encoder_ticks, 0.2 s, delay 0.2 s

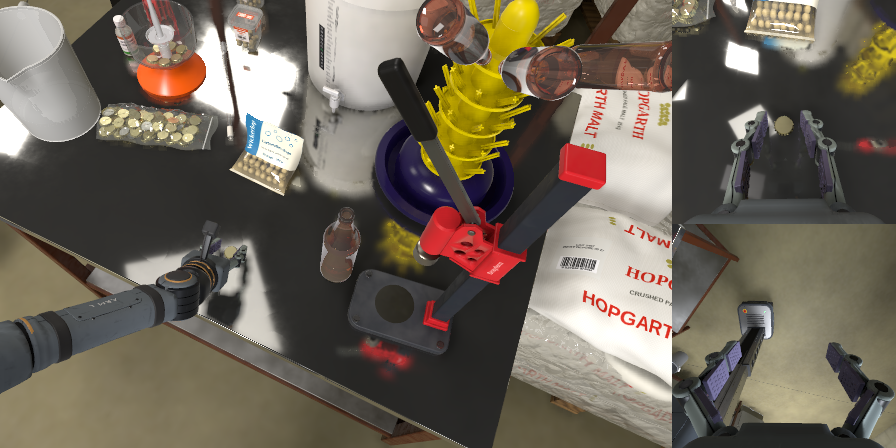R joints 4 145 111 144 -77 12, 402 -337 555, 0 0 -100, 0 -100 0, 106. L joints -24 49 70 -3 -29 -96, 344 676 32, 41 58 -71, 82 -58 0, 45. Torso joints 945. Camera 361 259 896, 22 41 -88, 94 -35 7
2091,3700,3306,3689,1174,2184,106,1779,2601,2845,2019,1718,960,45,945

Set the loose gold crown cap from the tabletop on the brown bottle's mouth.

2091,3700,3306,3689,1174,2184,106,1800,2581,2817,2006,1732,947,45,945
